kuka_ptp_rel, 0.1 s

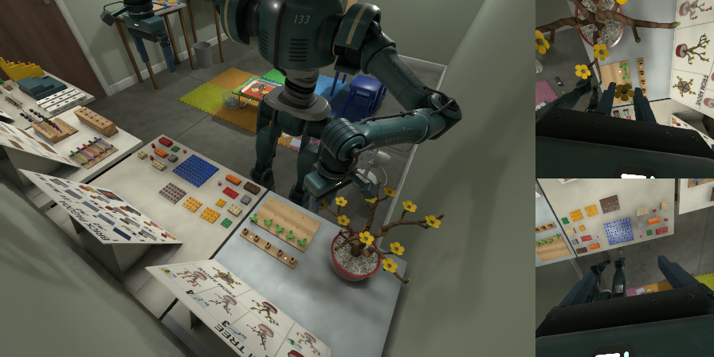R joints -24 138 32 108 -49 77 -143, 408 -266 455, 0 0 -100, 0 -100 0, 110. L joints 66 58 -59 94 78 -101 97, 478 346 285, -1 -1 -100, 91 -41 0, 31. Torso joints 492. Base. Camera 839 421 779, -54 -36 -76, -56 83 1

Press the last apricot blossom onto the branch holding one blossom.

L: PTP_REL {A1 1.43, A2 -0.32, A3 0.44, A4 -4.15, A5 -0.45, A6 -0.89, A7 -3.85}
L: GRIP(27.2)
